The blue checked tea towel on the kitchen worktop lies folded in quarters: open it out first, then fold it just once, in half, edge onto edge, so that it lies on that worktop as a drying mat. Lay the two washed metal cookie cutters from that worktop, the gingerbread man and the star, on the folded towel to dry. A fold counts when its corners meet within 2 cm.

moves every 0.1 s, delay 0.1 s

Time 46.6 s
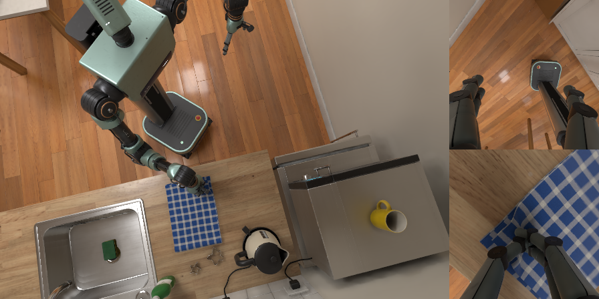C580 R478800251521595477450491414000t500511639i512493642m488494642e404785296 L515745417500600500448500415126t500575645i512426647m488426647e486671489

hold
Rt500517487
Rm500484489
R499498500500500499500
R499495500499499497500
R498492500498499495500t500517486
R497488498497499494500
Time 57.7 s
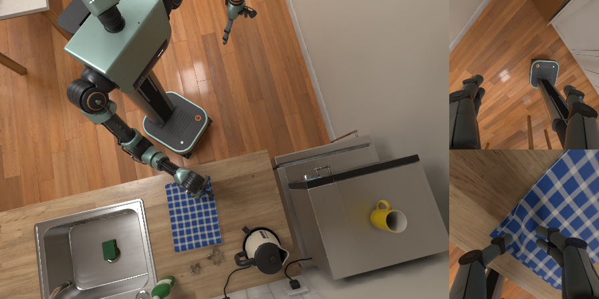C580 R478796253505600491448495415037t500472645i512526647m488527647e411764297 L515725417500600500448500415126t500575645i512426647m488426647e486652490

R499507501503501502500
R498505500503501502500
R498504500502500502500
R498502500501500502500
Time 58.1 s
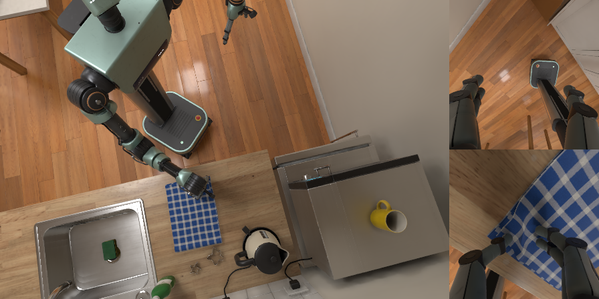C580 R478799253502600496447497415037t500472645i512526647m488527647e412764296 L515725417500600500448500415126t500575645i512426647m488426647e486652490

R499500500
hold
hold
hold
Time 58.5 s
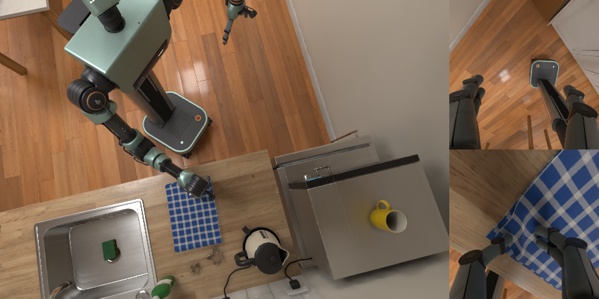C580 R478799253500600497447497415037t500472645i512526647m488527647e413763296 L515725417500600500448500415126t500575645i512426647m488426647e486652490

R499500500
R499501500
R499502500
R499502500
R499502501
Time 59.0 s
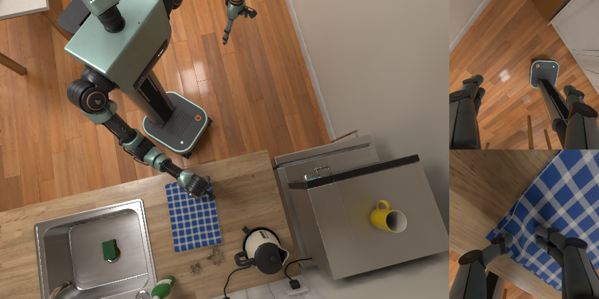C580 R478800253500600497447497415037t500473645i512526647m488527647e413763296 L515725417500600500448500415126t500575645i512426647m488426647e486652490

R499502501
R499499500
Rt500499501
hold
